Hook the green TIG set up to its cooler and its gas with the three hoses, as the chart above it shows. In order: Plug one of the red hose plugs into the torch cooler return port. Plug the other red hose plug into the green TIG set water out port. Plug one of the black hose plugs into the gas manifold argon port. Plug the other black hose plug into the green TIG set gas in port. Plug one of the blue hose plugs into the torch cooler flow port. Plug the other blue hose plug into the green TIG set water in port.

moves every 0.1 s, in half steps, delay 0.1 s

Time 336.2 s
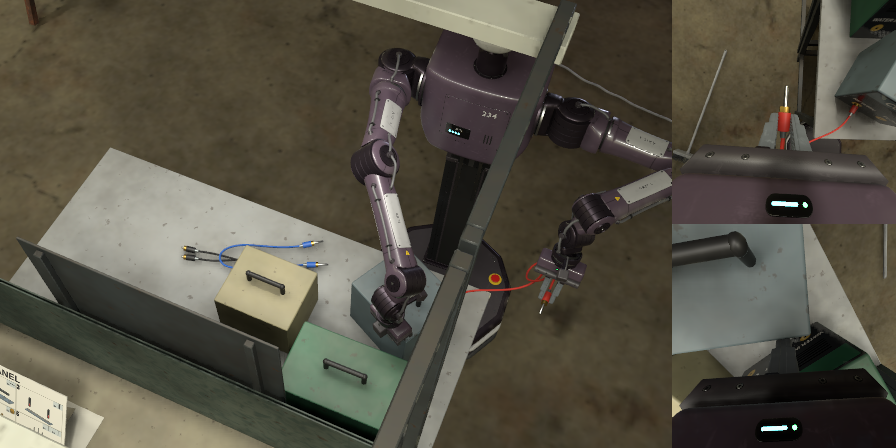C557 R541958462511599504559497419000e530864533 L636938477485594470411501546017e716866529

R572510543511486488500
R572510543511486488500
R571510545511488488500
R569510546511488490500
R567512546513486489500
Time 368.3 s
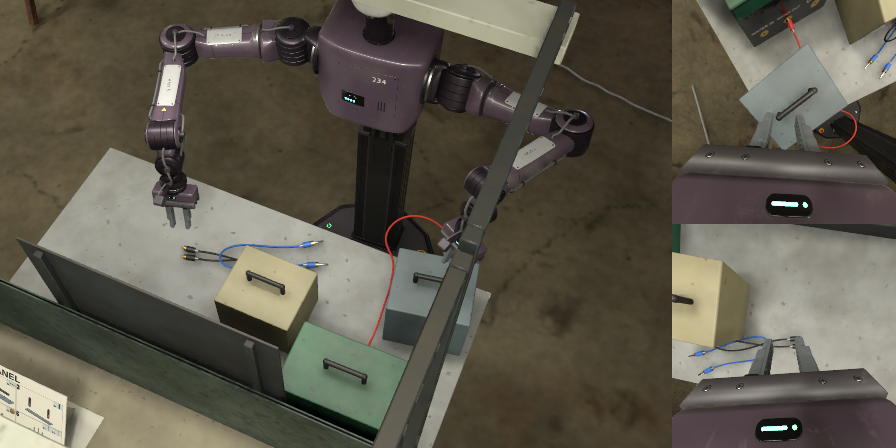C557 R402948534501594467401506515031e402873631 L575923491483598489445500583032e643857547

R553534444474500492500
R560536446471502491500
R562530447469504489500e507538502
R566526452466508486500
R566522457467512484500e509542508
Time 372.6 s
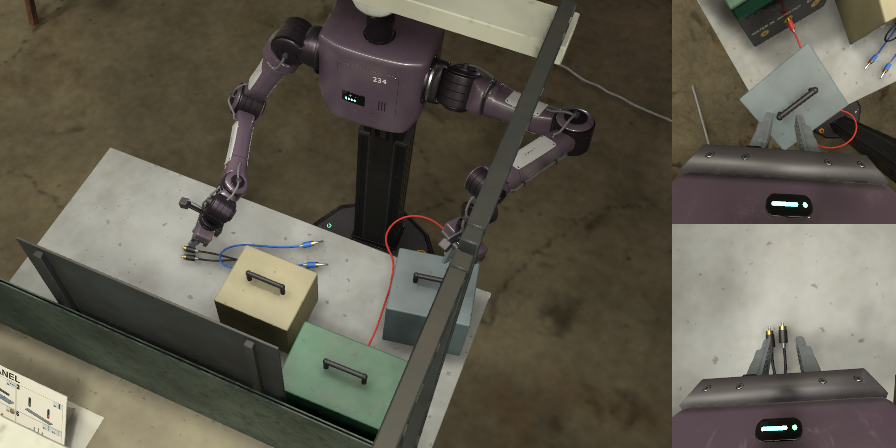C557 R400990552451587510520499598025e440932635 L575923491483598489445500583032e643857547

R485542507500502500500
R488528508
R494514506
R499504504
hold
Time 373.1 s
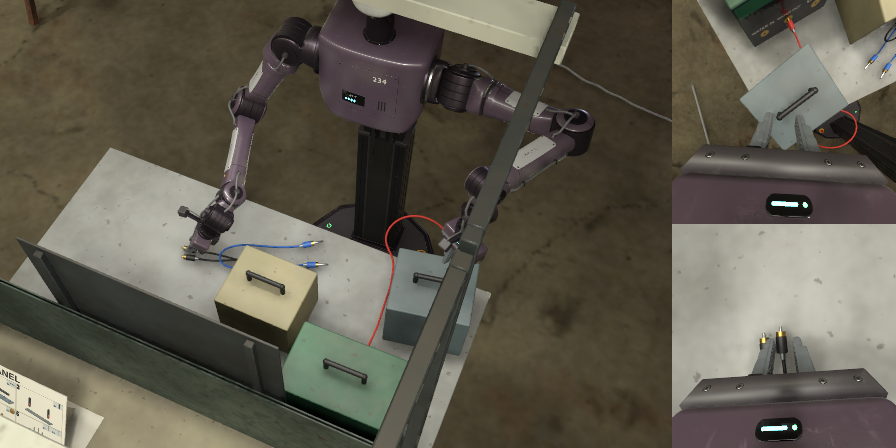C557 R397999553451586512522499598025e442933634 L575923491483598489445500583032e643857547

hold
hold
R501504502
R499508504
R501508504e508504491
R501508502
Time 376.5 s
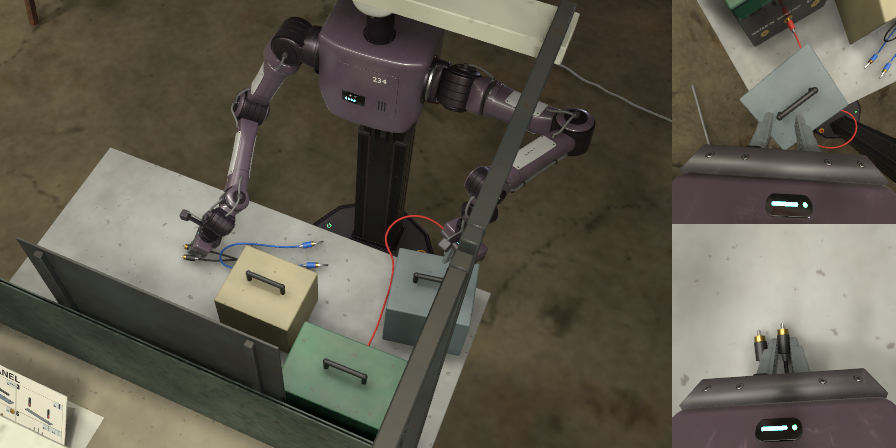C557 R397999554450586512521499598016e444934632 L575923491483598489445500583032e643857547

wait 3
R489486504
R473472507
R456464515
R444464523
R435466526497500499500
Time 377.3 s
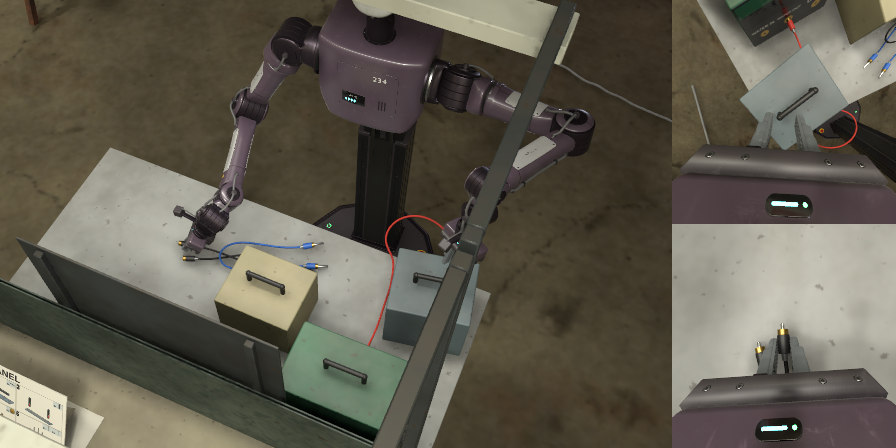C557 R390998556451586512521499598018e442933635 L575923491483598489445500583032e643857547

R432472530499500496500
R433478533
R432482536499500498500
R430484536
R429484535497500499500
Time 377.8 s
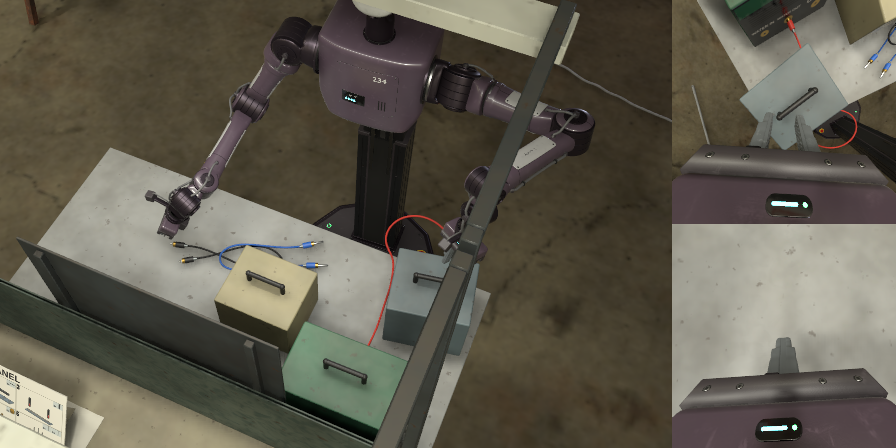C557 R371992564453588511521499598000e443933635 L575923491483598489445500583032e643857547

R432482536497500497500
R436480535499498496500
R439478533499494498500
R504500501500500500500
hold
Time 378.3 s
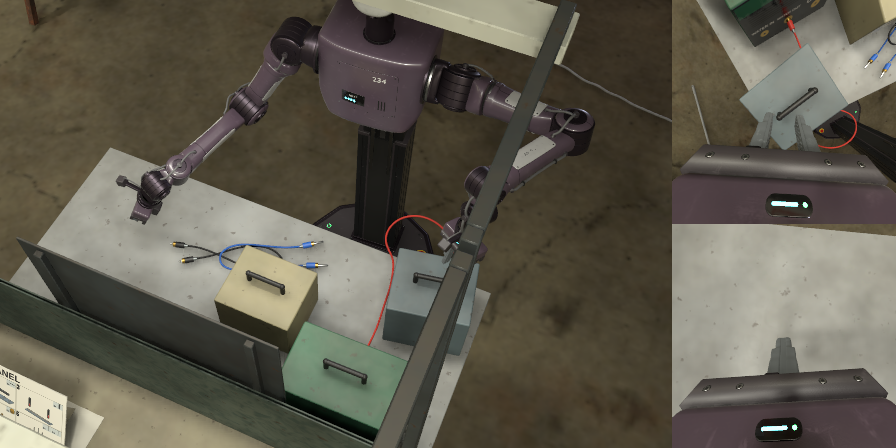C557 R354987572455589509519500598000e442933633 L575923491483598489445500583032e643857547

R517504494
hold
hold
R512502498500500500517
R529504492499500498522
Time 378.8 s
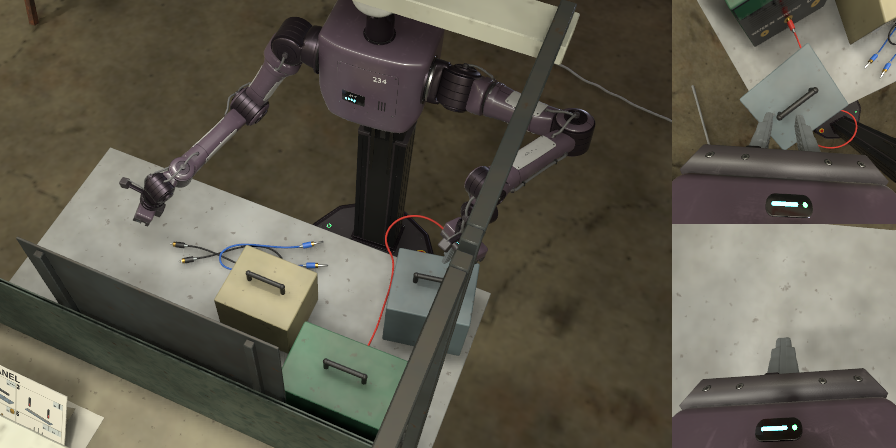C557 R358989570455589510521500598000e443933634 L575923491483598489445500583032e643857547

R544506485499500496500
R550506479499498496526
R553508476499498496500
R553508476499500496508
R553508476499500496500
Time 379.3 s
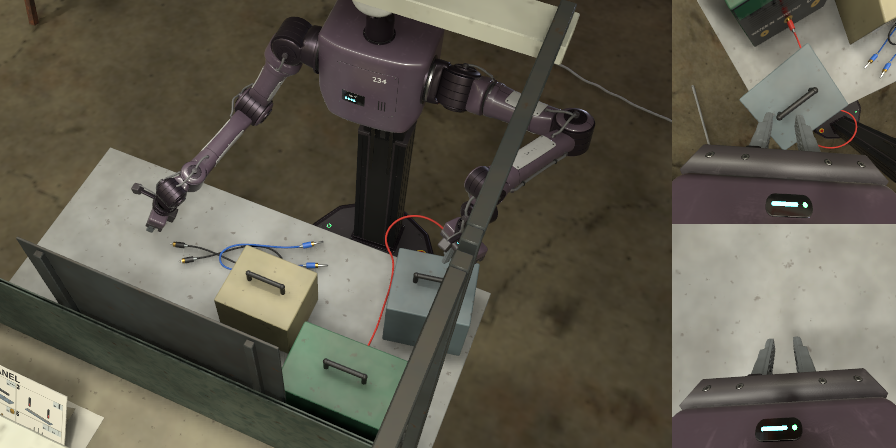C557 R371991565458590508520500598030e446935634 L575923491483598489445500583032e643857547

R552506478499498496504
R552506478501498496500
R550506479501500496500
R541506484499500496500
R528504490
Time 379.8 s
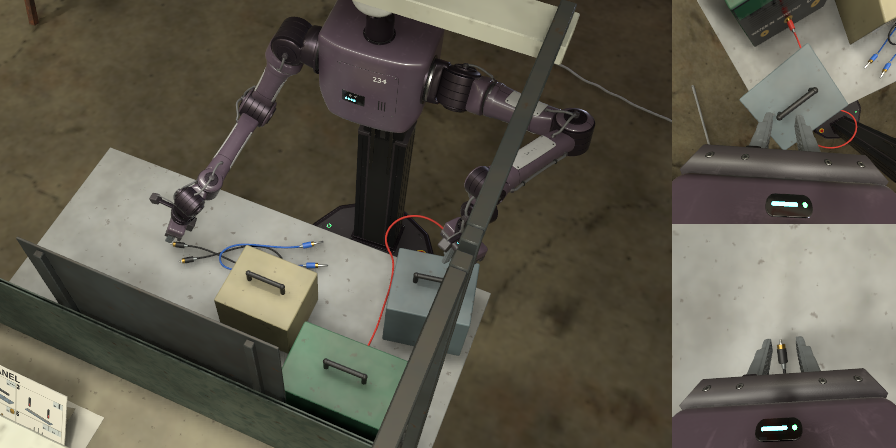C557 R385993558461592508519500598034e449936634 L575923491483598489445500583032e643857547

R513502495
R504500501499500498505
hold
R499500503
hold
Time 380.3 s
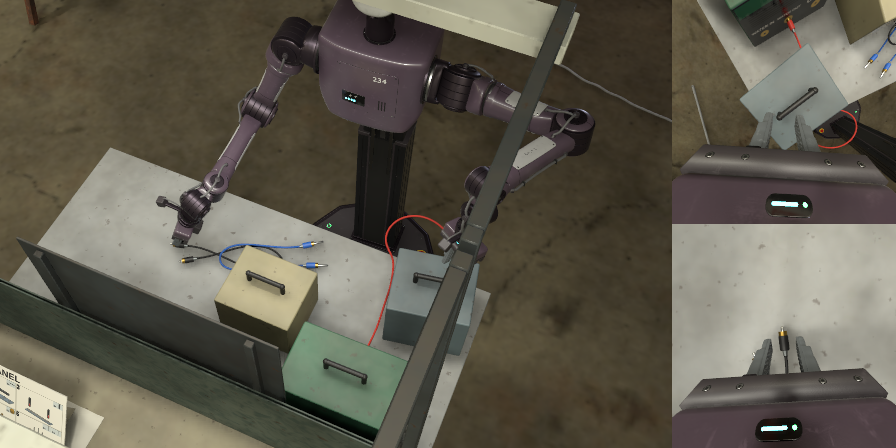C557 R388993557462592507519500598038e449936634 L575923491483598489445500583032e643857547

R499500503500500500497
hold
R501498502
R501498502500500500507
hold
R499502503
R498516501500498500500
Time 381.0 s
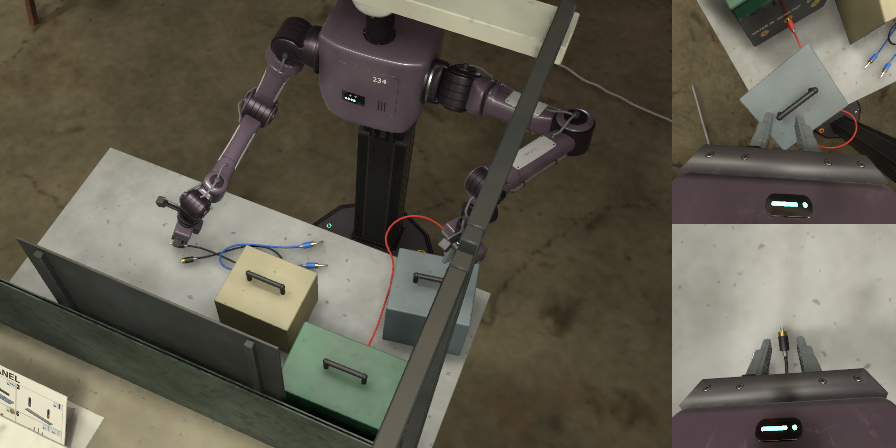C557 R387994557462592508519500598036e449936633 L575923491483598489445500583032e643857547

R498534501499496498500
R498542501499494498500
R498538501497494499500
R501522502
hold
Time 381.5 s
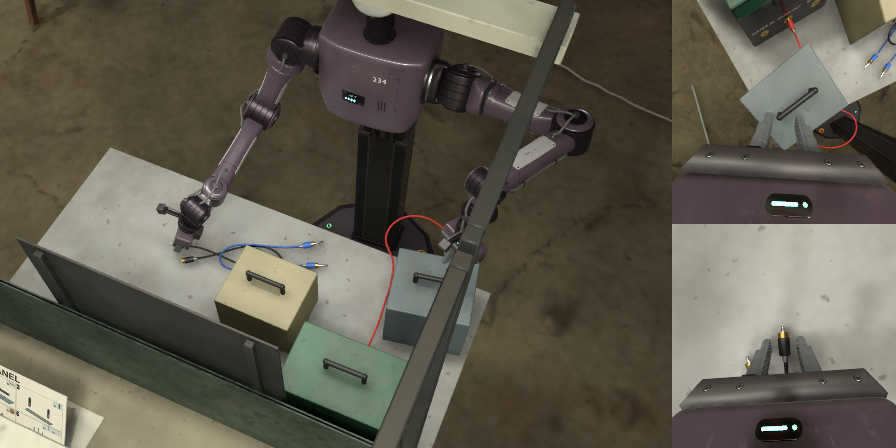C557 R387999557463593505515500599036e452937632 L575923491483598489445500583032e643857547

hold
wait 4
R501500502
R501502502
R503504501
R503504501
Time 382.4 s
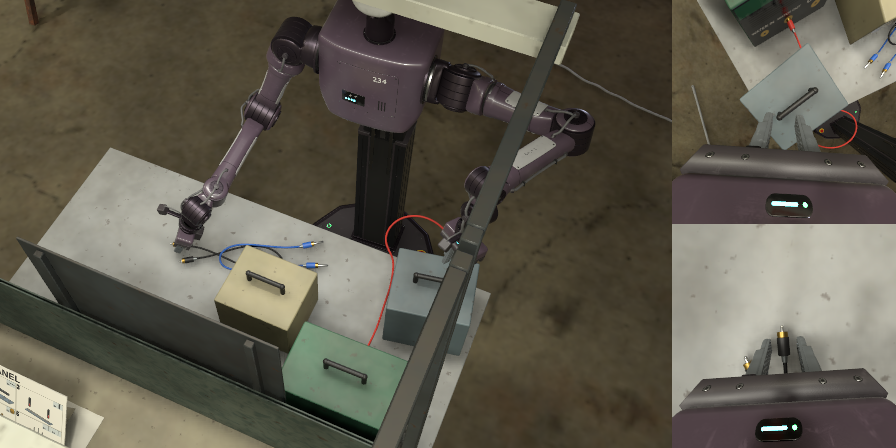C557 R387999557463593505515500599036e452937632 L575923491483598489445500583032e643857547

R501504502
hold
R499504503
R499504503
R501500502
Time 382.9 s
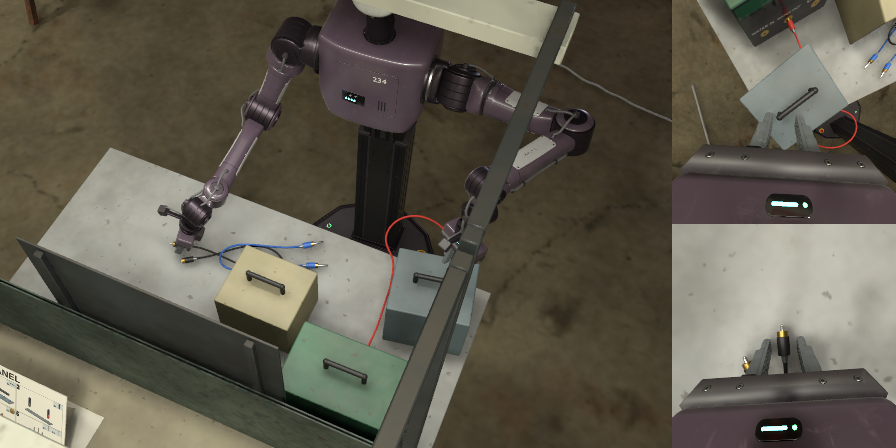C557 R387999557463593505515500599036e452937632 L575923491483598489445500583032e643857547

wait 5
R499500503500500500464
hold
hold
hold
hold
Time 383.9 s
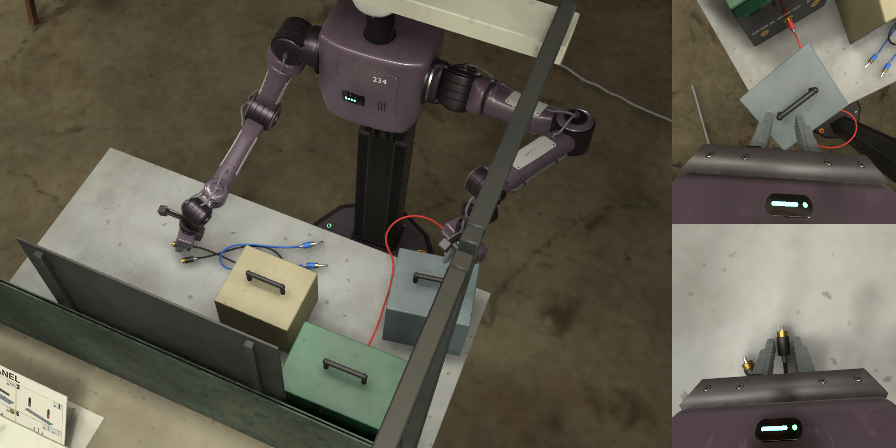C557 R387999557463593506515500599017e452937632 L575923491483598489445500583032e643857547

hold
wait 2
R496492501
R491486503
R483482506
R481482506
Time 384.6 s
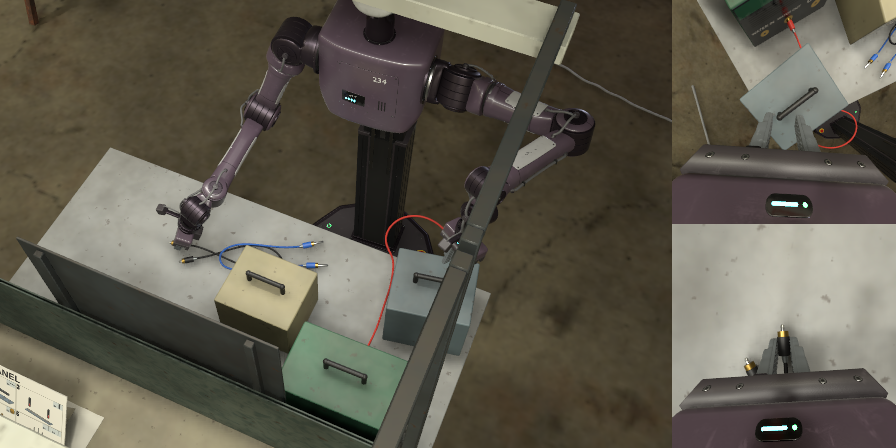C557 R386999557463593506515500599016e451937632 L575923491483598489445500583032e643857547

R477484508
R475488508
R476488510
R475488513
R477488512
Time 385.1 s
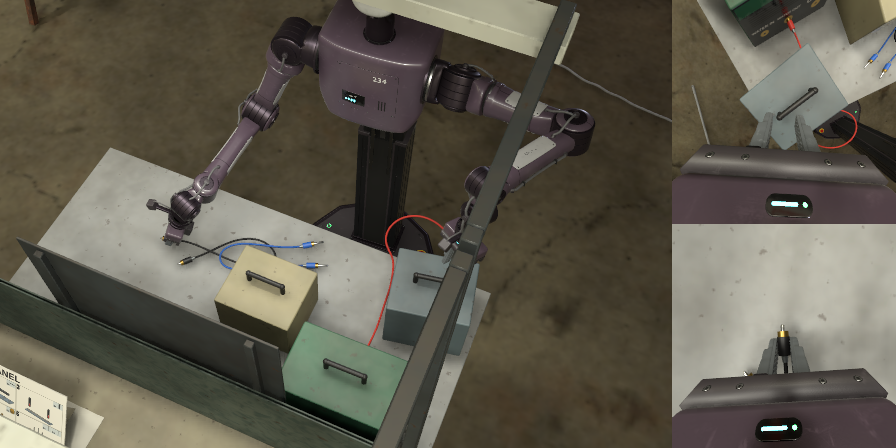C557 R379998559463593506515500599016e450937631 L575923491483598489445500583032e643857547

R477490512
R475492513
R473492513
R477494512
R484496508
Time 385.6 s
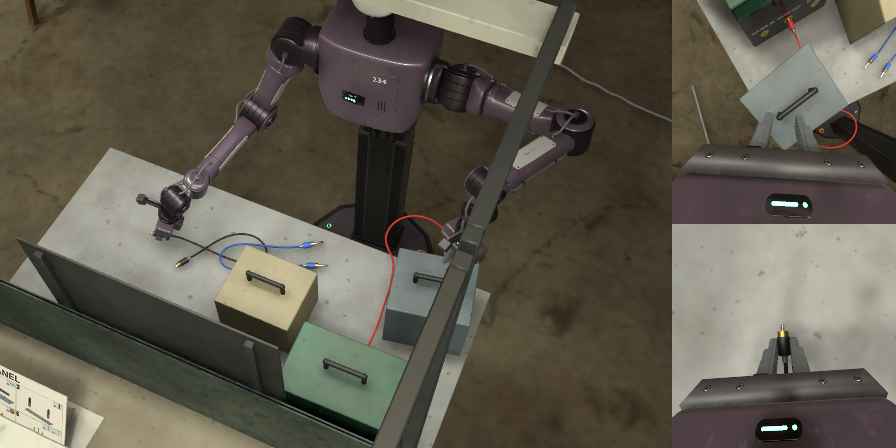C557 R372996562463593506515500599016e448936630 L575923491483598489445500583032e643857547

R493498504
hold
hold
hold
hold
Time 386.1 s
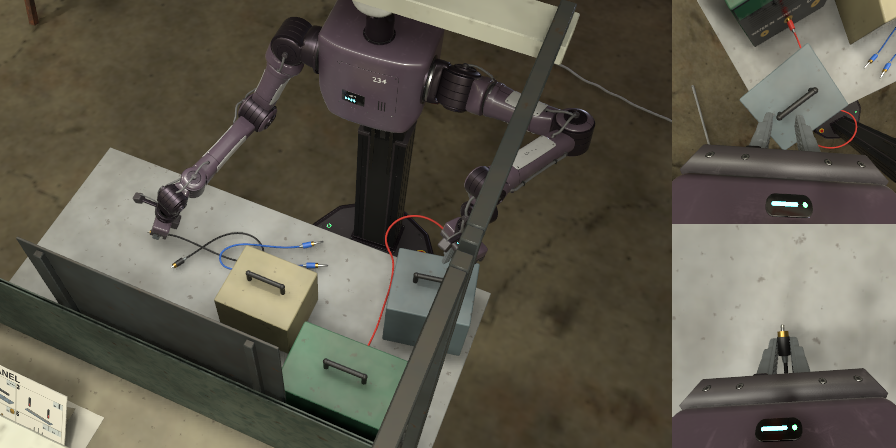C557 R371996562463593506515500599016e448936630 L575923491483598489445500583032e643857547

R487498506
R472498512
R463494517499500498500
R458490520
R455488522500498500500
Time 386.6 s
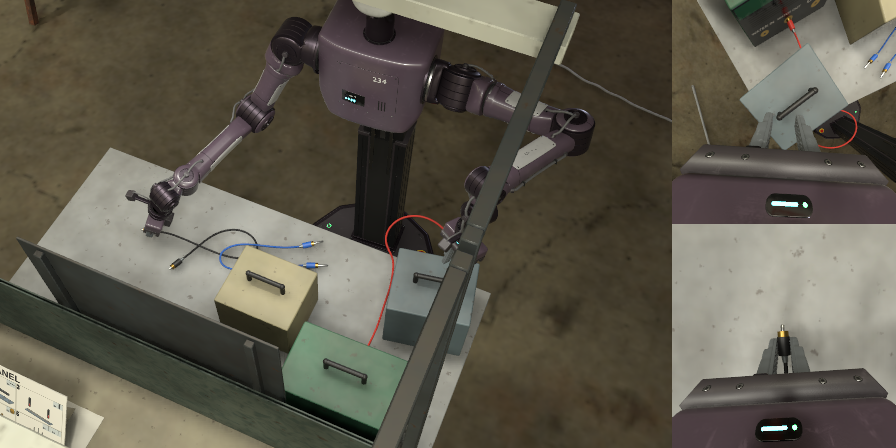C557 R364995565464593506515500599016e446935628 L575923491483598489445500583032e643857547

R453486524
R455484524
R456486521
R457484517500498500500
R457482517500496500500
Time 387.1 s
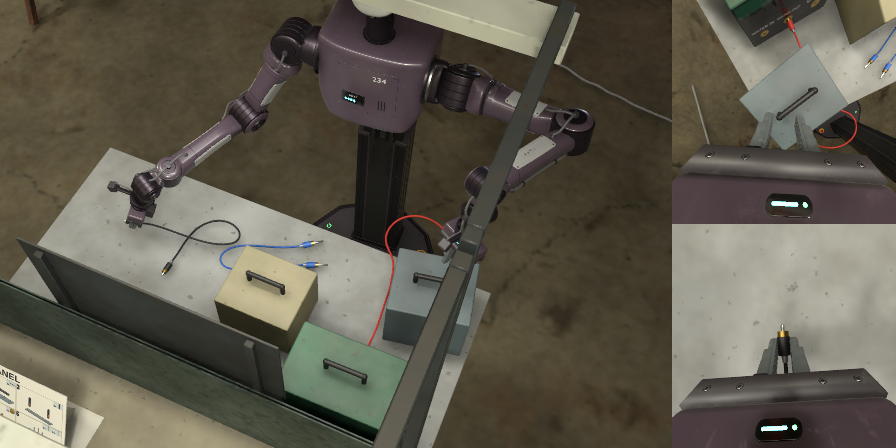C557 R351992570463593505514500599016e441932625 L575923491483598489445500583032e643857547

R460478520500494500500
R462472524498492501500
R465470522498490501500
R470470523500490500500
R470468525500490500500
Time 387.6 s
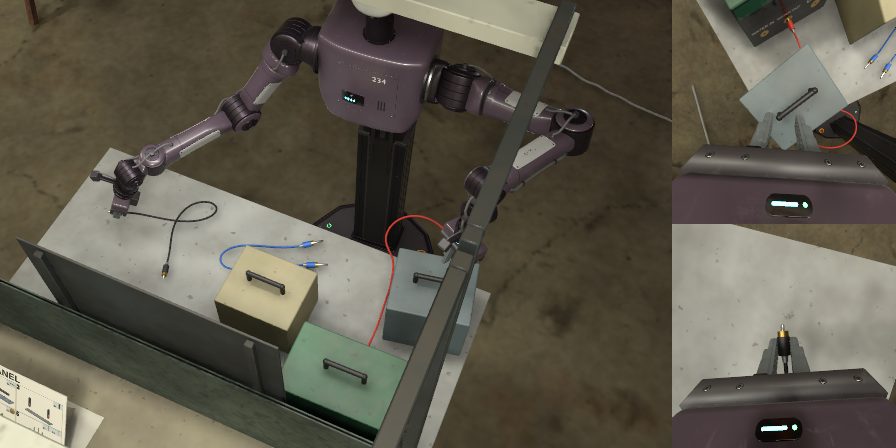C557 R340985576463593502505500600016e437929625 L575923491483598489445500583032e643857547

R471466527500490500500
R474464528500490500500
R476462529500492500500
R481468524500494500500
R489478517500494500500
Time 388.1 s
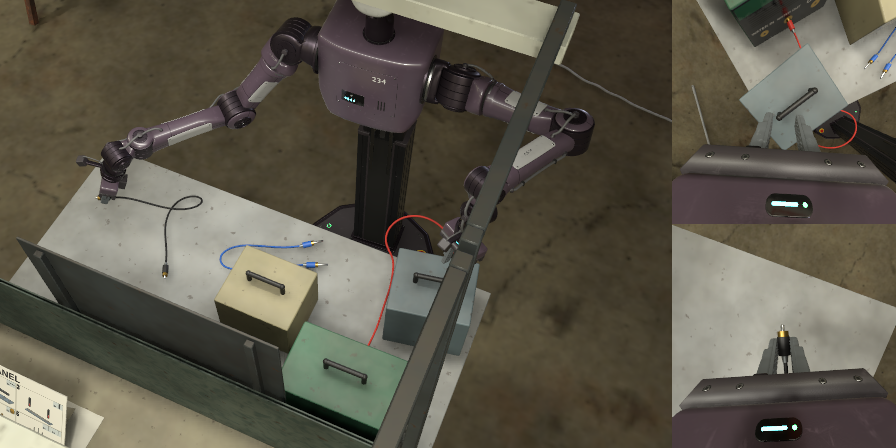C557 R333976583463593499497500600016e434927626 L575923491483598489445500583032e643857547

R495488510
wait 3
R503498501
hold
R504496501
hold
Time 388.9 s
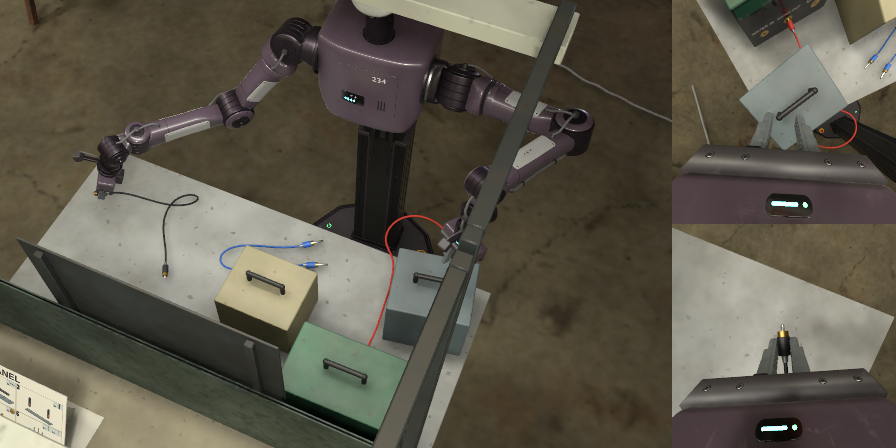C557 R332975584463593498496500600016e433927626 L575923491483598489445500583032e643857547

hold
hold
R519490494500494500500
R537482485500488500500
R556474479500484500500
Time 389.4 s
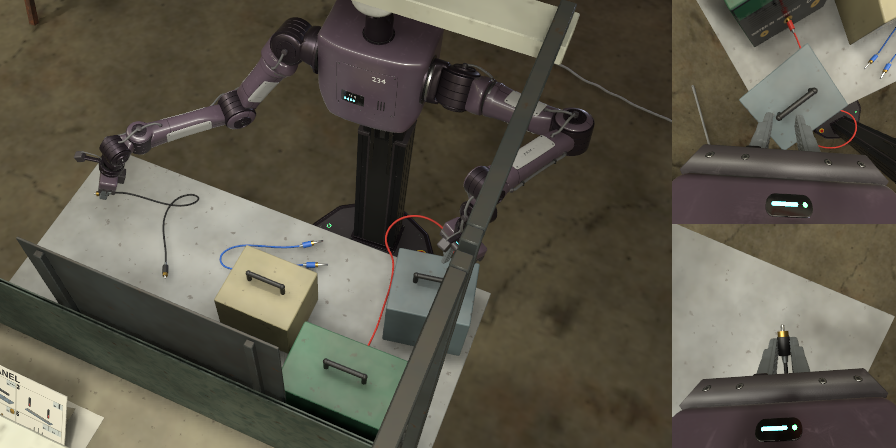C557 R336973582463593497491500600016e436929626 L575923491483598489445500583032e643857547

R567466473500480500500
R568466470500478500500
R567470469500478500500
R572476469500478500500
R577480472502478499500
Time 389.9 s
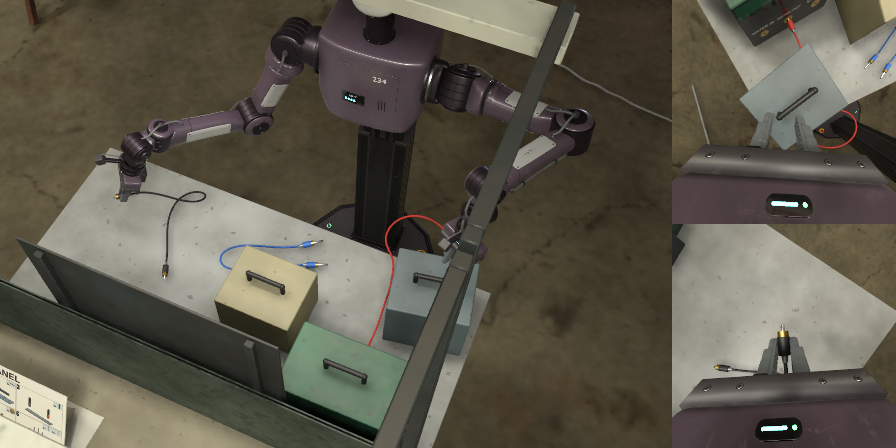C557 R355965573464593489471500596016e449936625 L575923491483598489445500583032e643857547

R576484470499478498500
R574488469499478498500
R571492472500478500500
R571496474500478500500
R576502476500480500500
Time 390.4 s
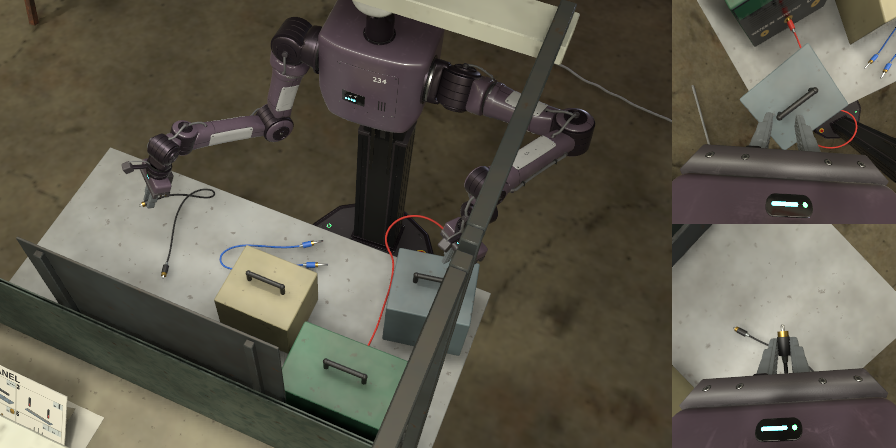C557 R375962565467593482452500588016e463940623 L575923491483598489445500583032e643857547

R580506479500482500500
R580510481500480500500
R580512481499480498500
R580512481499480498500
R580514481498480501500e536502524
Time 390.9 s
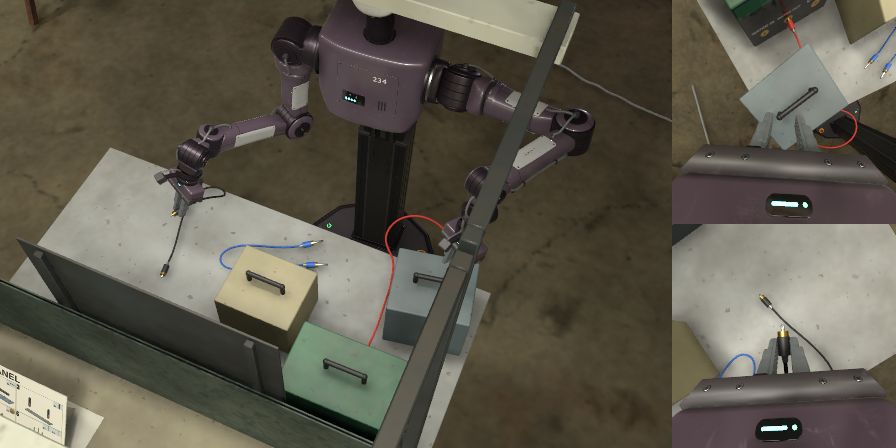C557 R398965559471593476436500577016e477942629 L575923491483598489445500583032e643857547

R579516484498480501500
R578516486499480498500
R580518486499482498500
R580518481500482500500
R576518482500480500500
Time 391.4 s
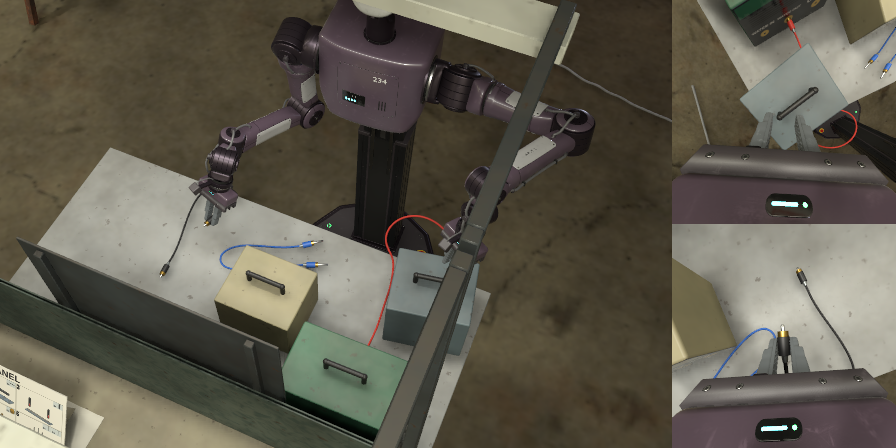C557 R420970554475592471424499564016e482941641 L575923491483598489445500583032e643857547

R572520482498480501500
R571520480498486501500
R574522481499488498500
R575526483499488498500
R574530481499490498500
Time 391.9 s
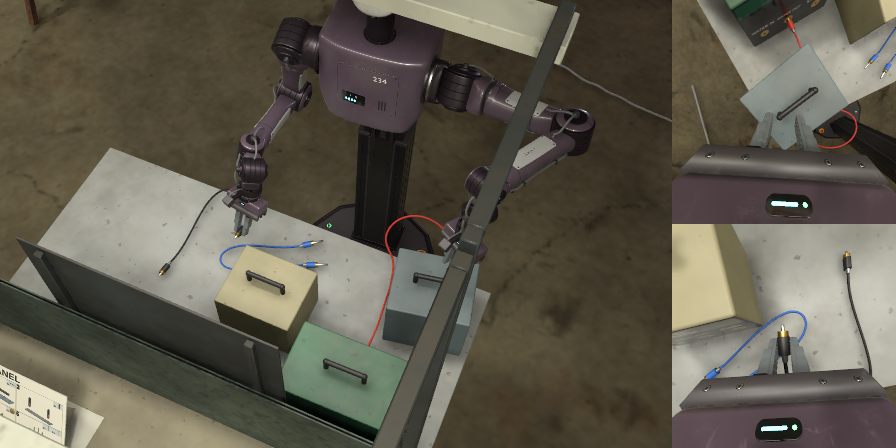C557 R441976549479592467415499553016e470938653 L575923491483598489445500583032e643857547

R574536481499490498500
R571538480498490501500
R571538480498490501500
R569536479499488498500
R570530476499490498500
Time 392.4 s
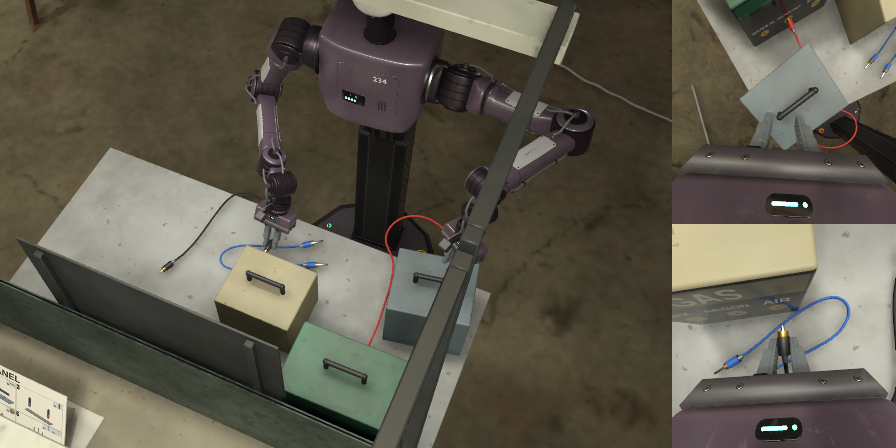C557 R461986543482592465410499544016e451934650 L575923491483598489445500583032e643857547

R568526477499492498500
R552522478
R534516482
R516506490498500501500
R504500499
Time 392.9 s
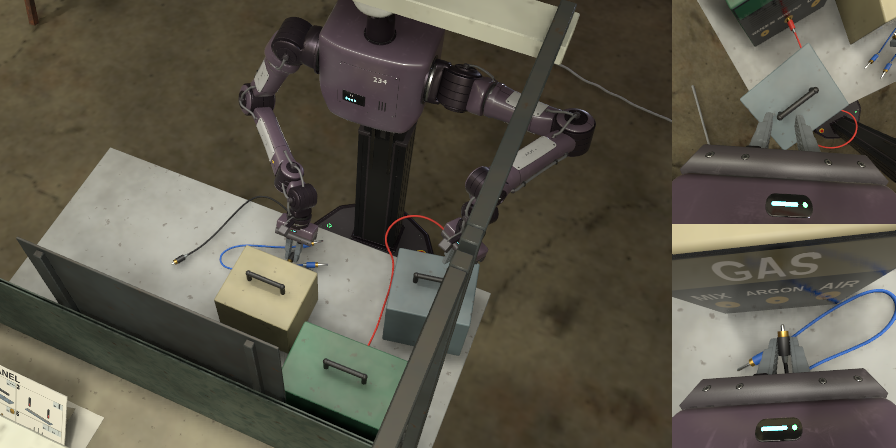C557 R473992537483592464409500541016e446935640 L575923491483598489445500583032e643857547

hold
hold
hold
hold
R496500501
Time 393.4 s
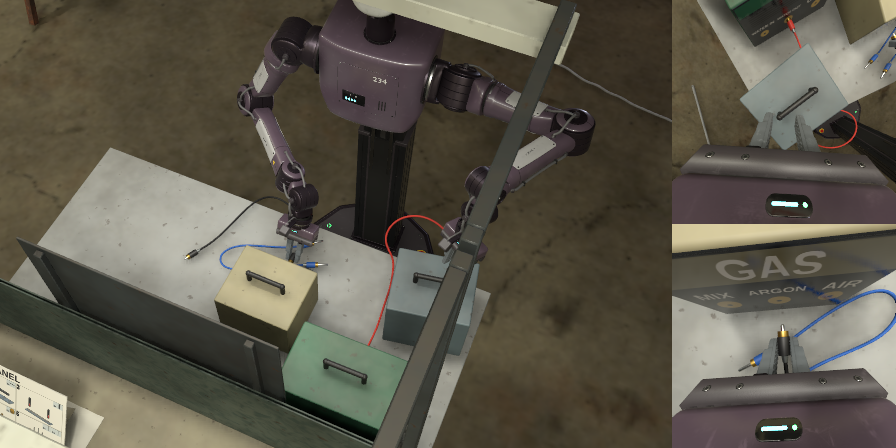C557 R473992537483592464409500541016e446934640 L575923491483598489445500583032e643857547

hold
hold
hold
R496498495
R491498486
R490498482
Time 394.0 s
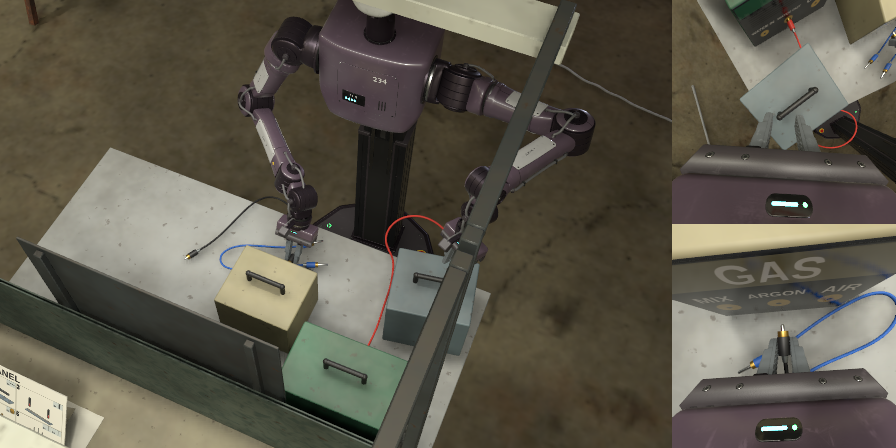C557 R472992536483592464409500541016e447935639 L575923491483598489445500583032e643857547

R492496482
R490498484
R491500486
R496498493
hold
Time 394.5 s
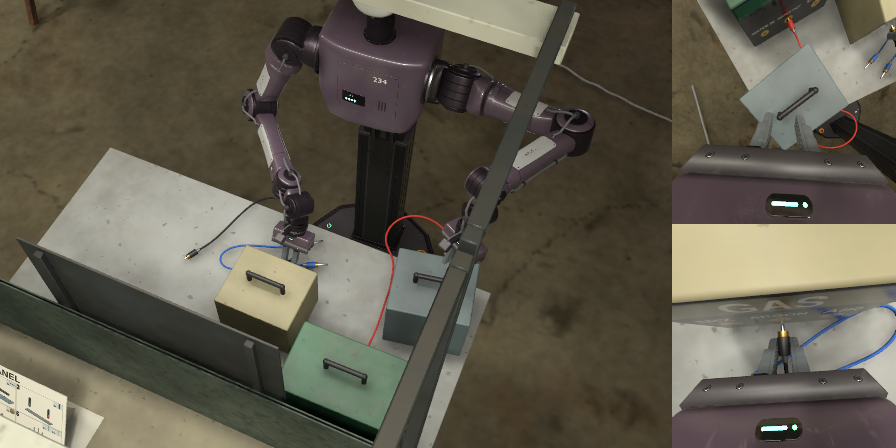C557 R470992531483592464409500541016e450936637 L575923491483598489445500583032e643857547

R499498503
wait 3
R500498500
R501498497
R501498497
R499498498
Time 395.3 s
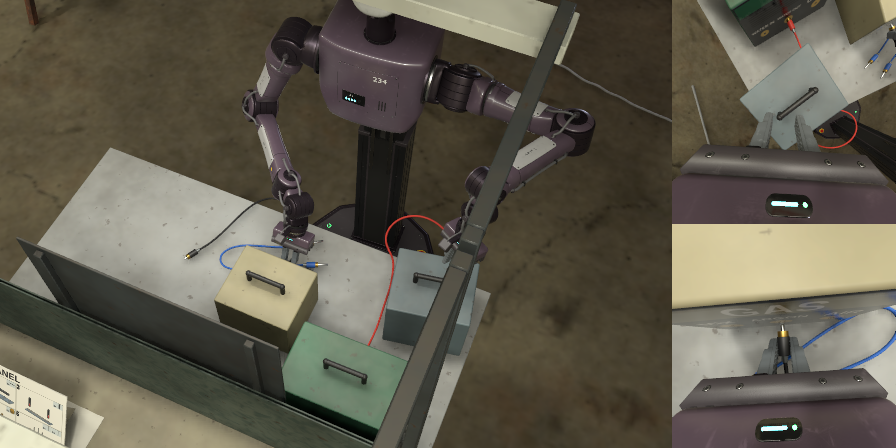C557 R470991530483592464409500541016e450936636 L575923491483598489445500583032e643857547

R497498499
R497500497
R496500495
R496496495
R496496495
